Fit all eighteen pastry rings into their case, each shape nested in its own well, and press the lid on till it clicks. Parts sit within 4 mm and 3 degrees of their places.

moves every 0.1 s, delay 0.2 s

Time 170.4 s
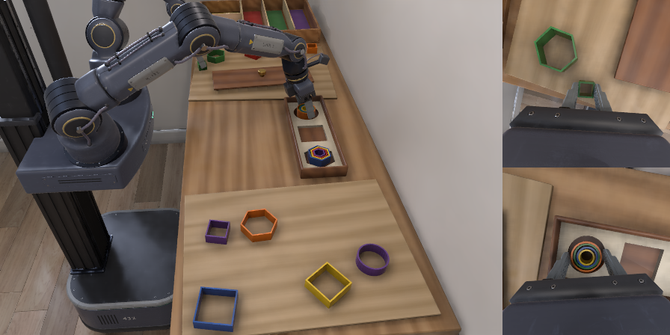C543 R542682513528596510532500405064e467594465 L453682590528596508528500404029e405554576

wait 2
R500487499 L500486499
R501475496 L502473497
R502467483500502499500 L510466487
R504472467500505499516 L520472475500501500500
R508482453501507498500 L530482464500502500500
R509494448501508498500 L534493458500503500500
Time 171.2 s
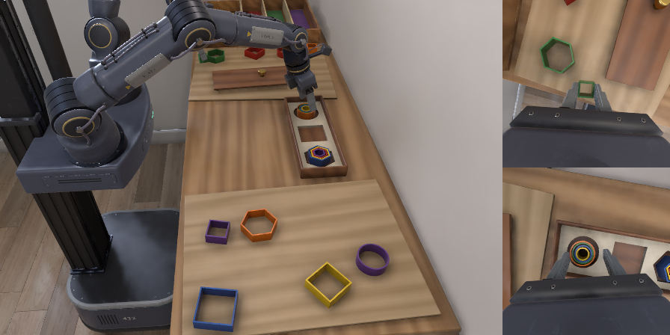C543 R542672508529595509530500405064e465590462 L456671587528596508528500404029e395552574

R510498443501509498500 L536499455500503500500
R510498444500509498500 L535500456500503499500
R509498442500509498500 L536500457500503499500
R506499444500509498500 L536499459500503499500
R507498442500509498500 L536499459
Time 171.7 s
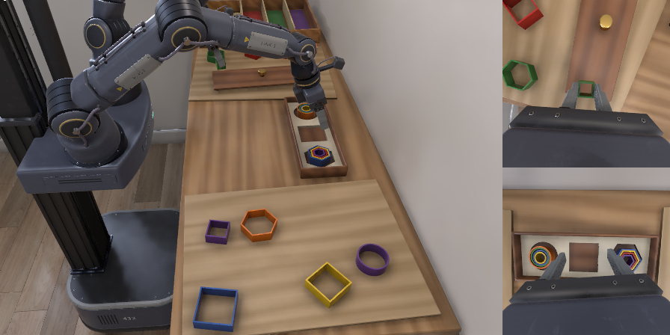C543 R548669481533594505516500401080e463583448 L474669565528596507523501403029e406552568

R508497442500509498500 L535500459499503500500
R507498444500509498500 L534501460499503500500
R506499445500509498500 L533502461500503500500
R505499446500509498500 L534500459500503499500
R505498446500509498500 L535499458500503499500
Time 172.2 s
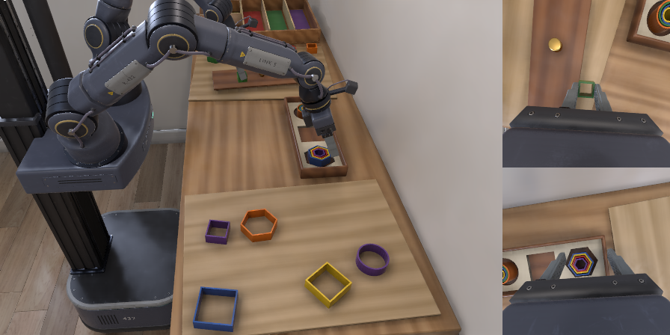C543 R551668451537593500499500400080e460581436 L493669544528596506519500402029e423555556

R507498445499510498500 L535498457500503499500
R508499446499509498500 L534497458499503500500
R509498444499509498500 L536498458
R509497442500509497500 L538499458500502500500
R509498443500509497500 L538500459500503499500
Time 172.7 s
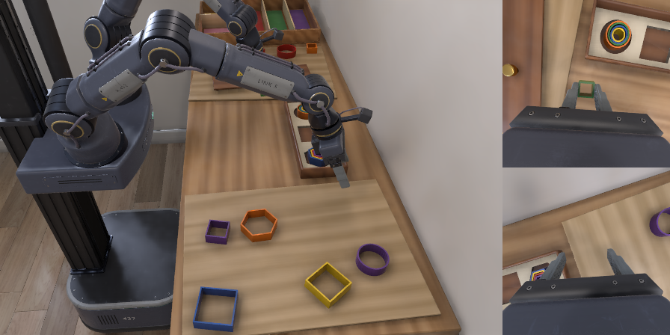C543 R555668423539592493483500401080e460583426 L512669522529596504514500401029e436562543

R508499442499509498500 L537499459500503499500
R508499443499509498500 L537499460500503499500
R508499445499509498500 L535500459500503499500
R506502449499509498500 L533503462499503499500
R504507453499508498500 L530506465
